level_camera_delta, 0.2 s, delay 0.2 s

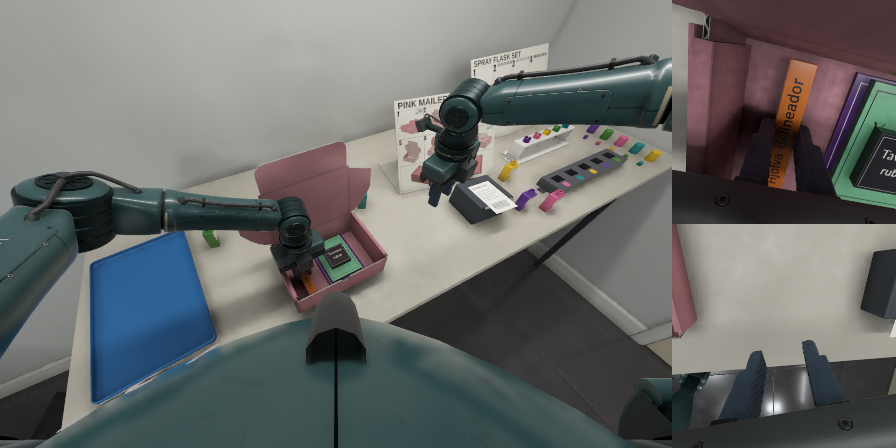R 228 395 415, 14 99 9, 75 -16 64, 34. L -83 577 327, 0 100 0, 87 0 49, 19. Base. Head 0 50. Camera 597, 0 77 64, 100 0 0

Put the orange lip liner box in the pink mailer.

R500500500 L500504500500500500515 B500500500 E501500
